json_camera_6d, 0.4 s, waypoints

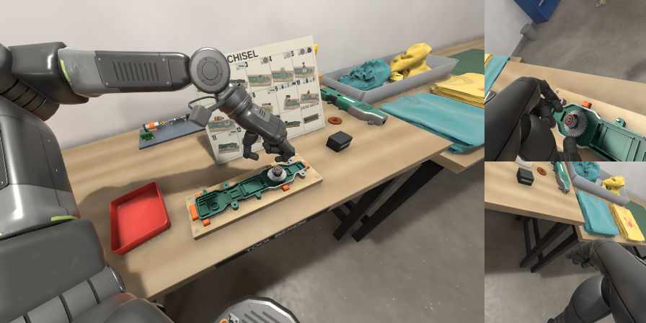R 424 119 73, 9 70 71, 23 -71 67, 96, tips 15 -12 123, 21 106 124, 4 106 125, -13 107 122, -28 104 102. L 60 -1 397, 11 70 71, -96 -10 25, 22, tips 17 -21 106, 17 -72 107, 6 -44 74, -10 -40 66, -21 -39 59. Base. Head 29 35. Camera 379, -10 -70 -71
{"right": {"position": [0.424, 0.119, 0.073], "rotation": [-0.970, -0.099, 0.223, 0.226, -0.708, 0.669], "gripper": 0.096, "thumb": [0.015, -0.012, 0.123], "index": [0.021, 0.106, 0.124], "middle": [0.004, 0.106, 0.125], "ring": [-0.013, 0.107, 0.122], "little": [-0.028, 0.104, 0.102]}, "left": {"position": [0.060, -0.001, 0.397], "rotation": [-0.250, 0.710, -0.659, -0.962, -0.104, 0.253], "gripper": 0.022, "thumb": [0.017, -0.021, 0.106], "index": [0.017, -0.072, 0.107], "middle": [0.006, -0.044, 0.074], "ring": [-0.010, -0.040, 0.066], "little": [-0.021, -0.039, 0.059]}, "base": [0.000, 0.000, 0.000], "head": [0.498, 0.619]}

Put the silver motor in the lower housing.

{"right": {"position": [0.425, 0.119, 0.073], "rotation": [-0.970, -0.098, 0.224, 0.226, -0.708, 0.669], "gripper": 0.096, "thumb": [0.015, -0.012, 0.123], "index": [0.021, 0.106, 0.124], "middle": [0.004, 0.106, 0.125], "ring": [-0.013, 0.107, 0.122], "little": [-0.028, 0.104, 0.102]}, "left": {"position": [0.051, -0.006, 0.389], "rotation": [-0.190, 0.713, -0.674, -0.977, -0.068, 0.204], "gripper": 0.022, "thumb": [0.017, -0.021, 0.107], "index": [0.016, -0.073, 0.107], "middle": [0.006, -0.044, 0.074], "ring": [-0.010, -0.040, 0.066], "little": [-0.021, -0.039, 0.059]}, "base": [0.000, 0.000, 0.000], "head": [0.498, 0.619]}
